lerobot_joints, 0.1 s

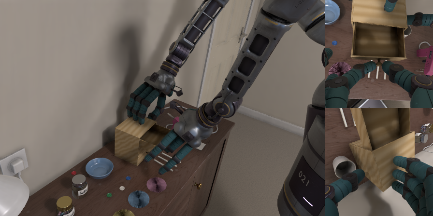R joints 52 40 10 105 43 23 -124, 649 -496 149, 48 35 -81, 65 47 59, 70, tips 0 -51 231, 37 47 234, 0 47 234, -37 48 235. L joints -40 63 -7 116 -7 -20 96, 556 -326 137, 32 -48 -82, -61 -76 21, 13, tips 0 22 232, 37 -125 232, 0 -19 235, -37 -125 232. Torso joints 230. Camera 822 487 799, -22 -83 -51, -98 19 10
{"right_j1.pos": 52.2, "right_j2.pos": 39.6, "right_j3.pos": 10.3, "right_j4.pos": 104.8, "right_j5.pos": 42.7, "right_j6.pos": 23.4, "right_j7.pos": -124.4, "right_grip.pos": 35, "right_thumb_x.pos": 0.0, "right_thumb_y.pos": -50.8, "right_thumb_z.pos": 231.4, "right_index_x.pos": 36.8, "right_index_y.pos": 47.2, "right_index_z.pos": 234.4, "right_middle_x.pos": 0.0, "right_middle_y.pos": 47.4, "right_middle_z.pos": 234.4, "right_ring_x.pos": -36.8, "right_ring_y.pos": 47.7, "right_ring_z.pos": 234.6, "left_j1.pos": -40.3, "left_j2.pos": 63.1, "left_j3.pos": -6.6, "left_j4.pos": 115.7, "left_j5.pos": -6.6, "left_j6.pos": -19.7, "left_j7.pos": 96.2, "left_grip.pos": 7, "left_thumb_x.pos": 0.0, "left_thumb_y.pos": 22.5, "left_thumb_z.pos": 232.4, "left_index_x.pos": 36.8, "left_index_y.pos": -124.8, "left_index_z.pos": 232.1, "left_middle_x.pos": 0.0, "left_middle_y.pos": -19.1, "left_middle_z.pos": 235.4, "left_ring_x.pos": -36.8, "left_ring_y.pos": -124.8, "left_ring_z.pos": 232.1, "t1.pos": 230.3}

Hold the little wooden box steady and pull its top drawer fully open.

{"right_j1.pos": 50.0, "right_j2.pos": 39.0, "right_j3.pos": 8.2, "right_j4.pos": 104.8, "right_j5.pos": 41.5, "right_j6.pos": 23.4, "right_j7.pos": -122.0, "right_grip.pos": 33, "right_thumb_x.pos": 0.0, "right_thumb_y.pos": -50.7, "right_thumb_z.pos": 231.5, "right_index_x.pos": 36.9, "right_index_y.pos": 44.9, "right_index_z.pos": 233.9, "right_middle_x.pos": 0.0, "right_middle_y.pos": 43.9, "right_middle_z.pos": 234.9, "right_ring_x.pos": -36.9, "right_ring_y.pos": 41.7, "right_ring_z.pos": 234.0, "left_j1.pos": -40.2, "left_j2.pos": 62.4, "left_j3.pos": -6.5, "left_j4.pos": 116.4, "left_j5.pos": -6.7, "left_j6.pos": -19.6, "left_j7.pos": 96.1, "left_grip.pos": 9, "left_thumb_x.pos": 0.0, "left_thumb_y.pos": 25.0, "left_thumb_z.pos": 231.4, "left_index_x.pos": 36.9, "left_index_y.pos": -124.3, "left_index_z.pos": 232.3, "left_middle_x.pos": 0.0, "left_middle_y.pos": -21.6, "left_middle_z.pos": 234.4, "left_ring_x.pos": -36.9, "left_ring_y.pos": -124.3, "left_ring_z.pos": 232.3, "t1.pos": 230.1}
